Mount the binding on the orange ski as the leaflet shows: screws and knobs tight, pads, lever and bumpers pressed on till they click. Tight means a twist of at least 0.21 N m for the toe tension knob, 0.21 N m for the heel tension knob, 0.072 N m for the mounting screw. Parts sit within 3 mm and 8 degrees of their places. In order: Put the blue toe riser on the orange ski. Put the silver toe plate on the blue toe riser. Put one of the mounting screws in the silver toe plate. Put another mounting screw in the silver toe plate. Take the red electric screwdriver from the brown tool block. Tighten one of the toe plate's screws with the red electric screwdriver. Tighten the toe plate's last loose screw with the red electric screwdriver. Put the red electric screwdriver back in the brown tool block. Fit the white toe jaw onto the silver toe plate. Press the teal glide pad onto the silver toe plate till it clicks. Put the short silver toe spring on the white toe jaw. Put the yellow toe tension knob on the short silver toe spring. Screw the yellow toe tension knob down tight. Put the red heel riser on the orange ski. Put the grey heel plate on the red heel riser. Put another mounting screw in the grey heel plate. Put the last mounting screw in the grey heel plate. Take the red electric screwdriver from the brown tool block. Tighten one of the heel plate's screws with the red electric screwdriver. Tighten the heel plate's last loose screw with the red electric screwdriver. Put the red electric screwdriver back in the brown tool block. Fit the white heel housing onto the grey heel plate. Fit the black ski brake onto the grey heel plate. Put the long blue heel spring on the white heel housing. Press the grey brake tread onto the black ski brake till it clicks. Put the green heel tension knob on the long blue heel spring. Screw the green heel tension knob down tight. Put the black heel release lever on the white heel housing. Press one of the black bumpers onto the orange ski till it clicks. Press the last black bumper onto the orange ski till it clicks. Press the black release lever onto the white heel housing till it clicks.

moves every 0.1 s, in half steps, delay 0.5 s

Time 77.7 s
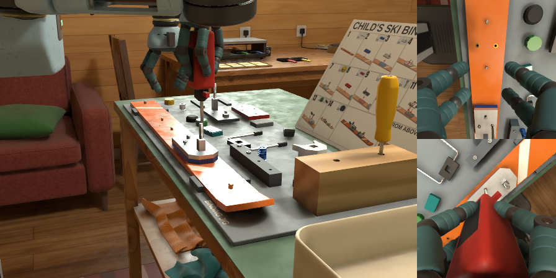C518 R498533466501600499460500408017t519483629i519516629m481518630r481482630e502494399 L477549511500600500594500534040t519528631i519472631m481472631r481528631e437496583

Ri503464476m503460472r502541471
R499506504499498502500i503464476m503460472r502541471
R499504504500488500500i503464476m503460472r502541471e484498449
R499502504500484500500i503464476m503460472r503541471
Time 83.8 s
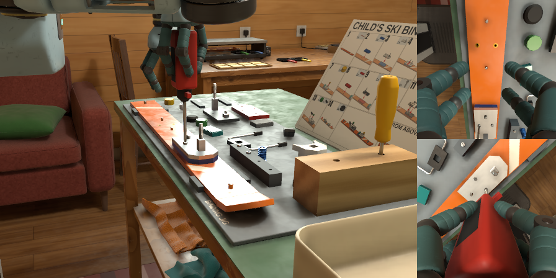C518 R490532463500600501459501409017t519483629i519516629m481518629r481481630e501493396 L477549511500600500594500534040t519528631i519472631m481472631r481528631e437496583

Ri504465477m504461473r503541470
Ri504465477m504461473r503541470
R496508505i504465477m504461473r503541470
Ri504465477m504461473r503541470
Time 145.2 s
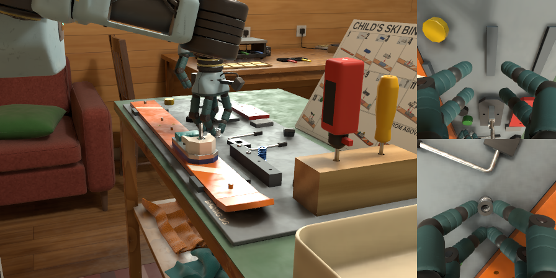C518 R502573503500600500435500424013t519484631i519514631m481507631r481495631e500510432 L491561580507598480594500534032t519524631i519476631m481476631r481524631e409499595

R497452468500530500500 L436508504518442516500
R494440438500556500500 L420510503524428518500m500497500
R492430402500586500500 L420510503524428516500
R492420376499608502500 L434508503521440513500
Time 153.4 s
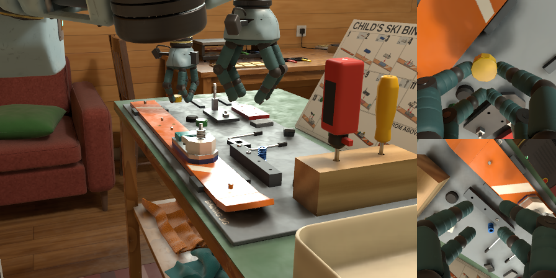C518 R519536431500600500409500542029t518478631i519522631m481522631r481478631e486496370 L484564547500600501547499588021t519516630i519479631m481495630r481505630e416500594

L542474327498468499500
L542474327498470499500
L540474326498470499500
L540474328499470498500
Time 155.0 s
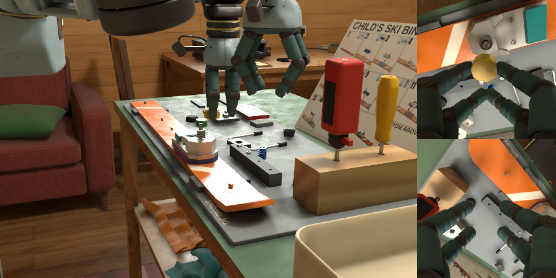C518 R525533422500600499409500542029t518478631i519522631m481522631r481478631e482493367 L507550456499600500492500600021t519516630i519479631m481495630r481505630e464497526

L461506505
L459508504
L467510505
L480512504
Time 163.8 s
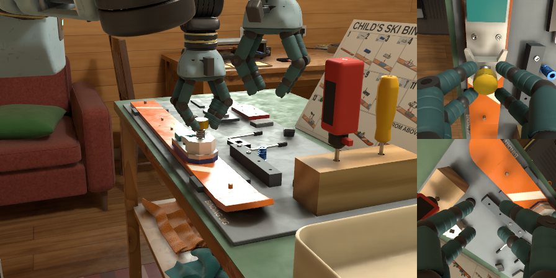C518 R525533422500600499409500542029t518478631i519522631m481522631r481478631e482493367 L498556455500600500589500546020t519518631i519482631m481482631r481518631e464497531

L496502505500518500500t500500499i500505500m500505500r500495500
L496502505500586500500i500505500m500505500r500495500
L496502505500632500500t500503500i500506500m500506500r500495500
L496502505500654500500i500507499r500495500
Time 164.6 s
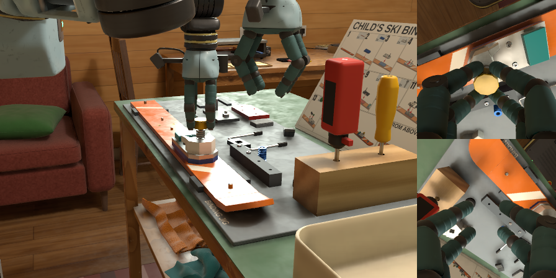C518 R525533422500600499409500542029t518478631i519522631m481522631r481478631e482494367 L498556455500600500512500599006t519511631i519489632m481491631r481509631e464499531

L496498505498666499500t498479487i500537468m500535469
L496498505500666500500
L496498505501666498500
L497498503501666498500t498481487i500538466
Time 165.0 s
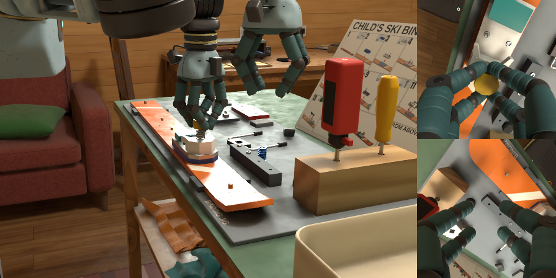C518 R525533422500600500409500542029t518478631i519522631m481522631r481478631e482494367 L497556455500600500581500558000t519506628i519494630m481497630r481504630e464498531

L497498503500666500500i500539466
L497498503500666500500r500461465
L497498503500666500500
L497498503498666499500i500540465
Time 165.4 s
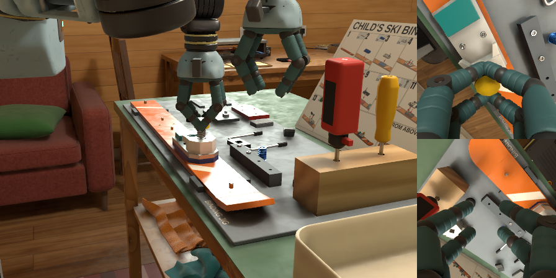C518 R525533423500600499409500542029t518478631i519522631m481522631r481478631e482494367 L497556455499600500596501474000t520501626i519495630m481499628r481505630e464497531

L497498503498666499500
L497498503498666499500
L497498503500666500500
L497498503500666500500
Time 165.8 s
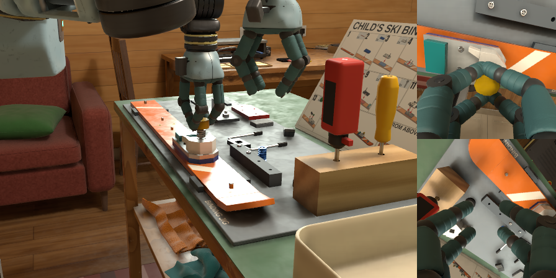C518 R525533423500600499409500542029t518478631i519522631m481522631r481478631e482494367 L497556455499600500541501409000t520501626i519494631m481500628r481505631e464496531

L495498503500666500500r500460464
L494498505500666500500i500540464
L494498505500666500500m500533470
L496500505500666500500m500533471r500460465
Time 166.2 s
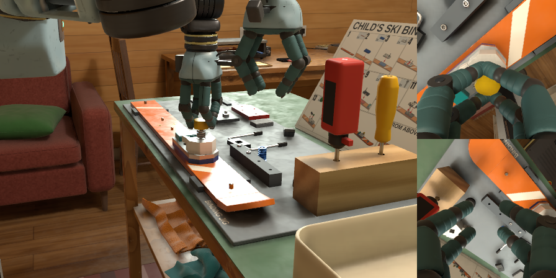C518 R525533423500600499409500542029t518478631i519522631m481522631r481478631e482494367 L498556455500600500445500416000t520501626i519495631m481500628r481506631e464496531

L496500505500666500500t498489493i500531476m500524482r500468476
L496500507500658500500t498504501i500509492m500502497r500491492
L496500507500616500500t498516505i500491499m500483503r500509499
L496498507500568500500t498518506i500487501m500481504r500512500
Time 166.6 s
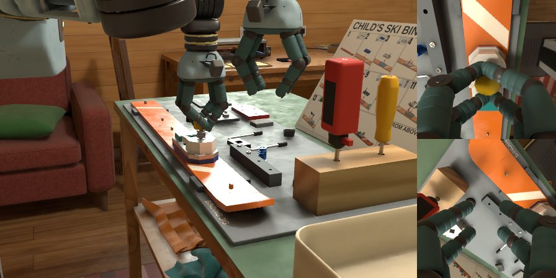C518 R525533422500600499409500542029t518478631i519522631m481522631r481478631e482494367 L498556455500600500402500479000t521501626i519494631m481500628r481506631e464495531

Lt499518505i500484502m500480504r500514502
L496500505t499513502i500487501m500484502r500511501
Lt499503500i500496500m500495500r500504500
Lt500498500i500501500m500501500r500501500
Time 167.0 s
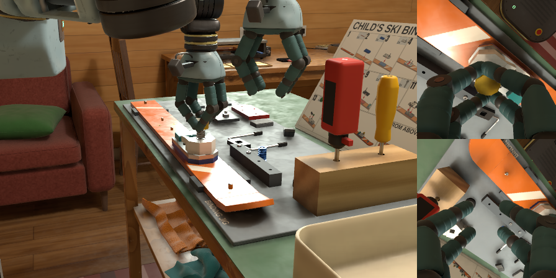C518 R525533422500600500409500542029t518478631i519522631m481522631r481478631e482494367 L498556455500600500421500562000t521501626i519494630m481500628r481506631e464495531

L497502503500492500500t500495499r500498500
L496502505500452500500
L496502505500404500500
L494502505500366500500e500510446
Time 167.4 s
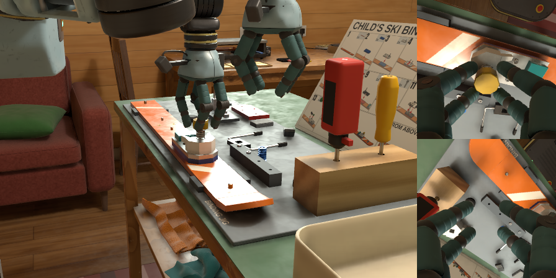C518 R525533423500600499409500542029t518478631i519522631m481522631r481478631e482494367 L498556455500600500443500582027t519522632i519479631m481479631r481519631e464495531

L496502505500346500500
L494502505500338500500
L496502505500336500500
L496502505501334498500
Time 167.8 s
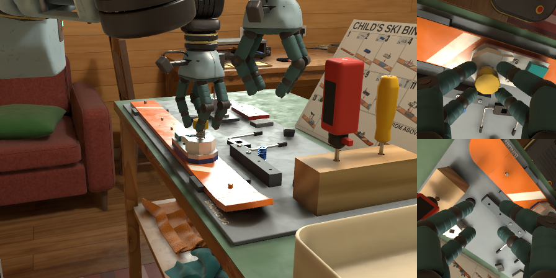C518 R525533422500600499409500542029t518478631i519522631m481522631r481478631e482494367 L498556455500600500434500575021t519518631i519481631m481481631r481518631e464495531

L497502503501334498500
L495502503501334498500
L495500503500334500500
L496500505500334500500
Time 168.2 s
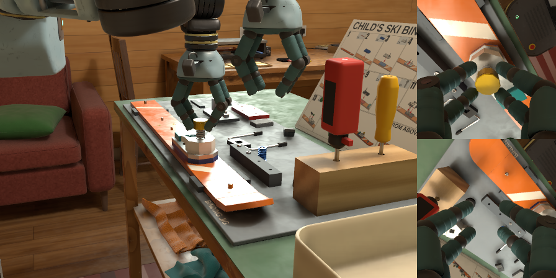C518 R525533422500600499409500542029t518478631i519522631m481522631r481478631e482493367 L498556455499600500401499515020t519518631i519482631m481482631r481518631e464496531

L496502505500334500500
L496502505500334500500
L496502505500334500500e500510446
L496502505501336498500
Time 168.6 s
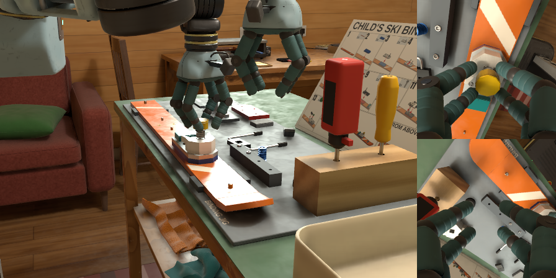C518 R525533422500600499409500542029t518478631i519522631m481522631r481478631e482493367 L498556455500600500426500433020t519518631i519482631m481482631r481518631e464496531

L494502505501336498500
L494502505500334500500
L494502505500334500500
L496502505500334500500
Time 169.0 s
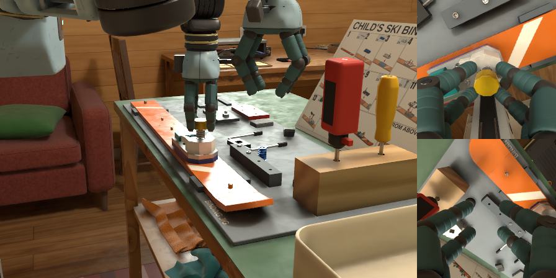C518 R525533422500600499409500542029t518478631i519522631m481522631r481478631e482493367 L498556455500600500505500400020t519518631i519482631m481482631r481518631e464496531

L497502503502334501500
L497502503500334500500
L497502503500334500500
L496502505500334500500
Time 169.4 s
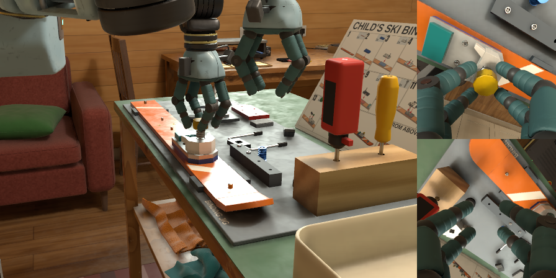C518 R525533422500600499409500542029t518478631i519522631m481522631r481478631e482493367 L498556455500600500580500441020t519518631i519482631m481482631r481518631e464497531

L496502505500336500500t500496500i500505500m500506500r500495500
L496502505500336500500e500510446
L496502505500342500500t500496500i500505500
L496502505500384500500t500496500i500505500m500506500r500495500
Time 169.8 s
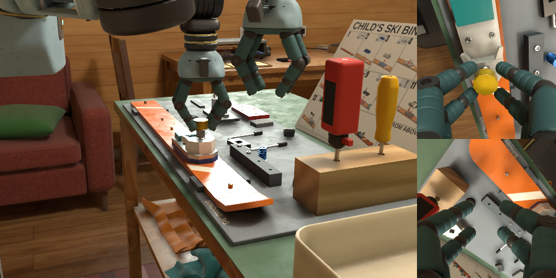C518 R525533422500600499409500542029t518478631i519522631m481522631r481478631e482493367 L498556455500600500593500536020t519518631i519482631m481482631r481518631e464498531

L496500505500438500500t500496500i500505500m500506500r500495500
L496502505500518500500t500501500i500505500m500506500
L497502503500586500500i500505500m500506500r500495500
L497502503500632500500i500506499r500495500
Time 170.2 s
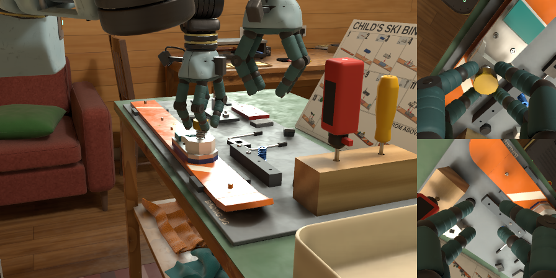C518 R525533422500600499409500542029t518478631i519522631m481522631r481478631e482493367 L498556455500600500542500591015t519515631i519484631m481485631r481515631e464498531

L496502505500654500500i500507499r500495500
L496502505500662500500t500493498i500512495m500509495r500491496
L496502507500664500500t500482492i500528483m500526483r500475484
L496502505500666500500t500472484i500540468m500538468r500463469
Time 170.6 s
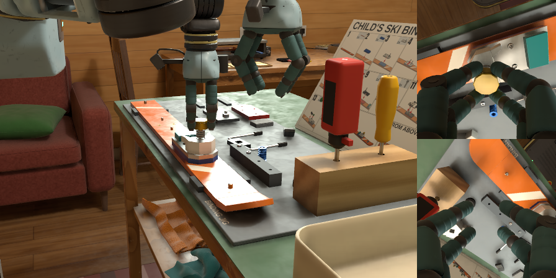C518 R525533422500600499409500542029t518478631i519522631m481522631r481478631e482494367 L498556455500600500499500600008t519512631i519488632m481491631r481510631e464499531

L498502506498666499500t500474483i500541464m500540464r500461465
L498498506498666499500i500538467m500537467r500462467
L498498506500666500500t498481488i500536468m500536468r500462467
L499498504501666498500
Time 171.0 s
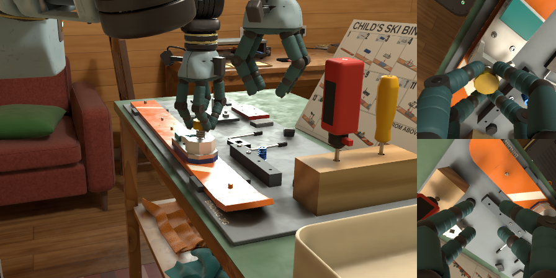C518 R525533422500600500409500542029t518478631i519522631m481522631r481478631e482494367 L498556455500600500567500575008t519514631i519490632m481494632r481507632e464498531

L497500503501666498500
L499500504500666500500r500461466
L499498504500666500500i500537467
L499498504500666500500
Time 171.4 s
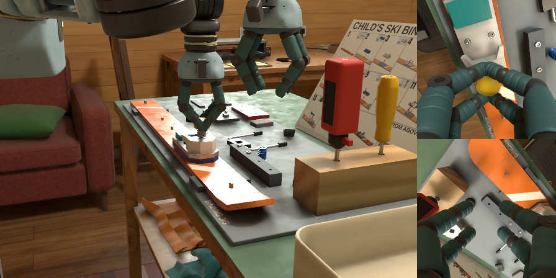C518 R525533423500600499409500542029t518478631i519522631m481522631r481478631e482494367 L497556455499600500599501485000t520503626i519496629m481500628r481505630e464497531

L497498503498666499500i500538466
L497498503498666499500t498506506i500501501m500495503r500501501
L497498503498666499500
L495500503498666499500t498505505
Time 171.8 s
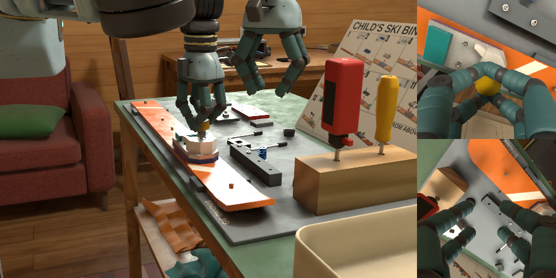C518 R525533423500600499409500542029t518478631i519522631m481522631r481478631e482494367 L497556455499600500560501420000t520502626i519496630m481500628r481506630e464497531

L495502503500666500500t498501502i500502499m500499500r500498499
L495502503500666500500t499489494i500522488m500518489r500479488
L494502505500666500500t499479486i500536473m500532475r500464474
L494502505500666500500t499474480i500542462m500539464r500458463
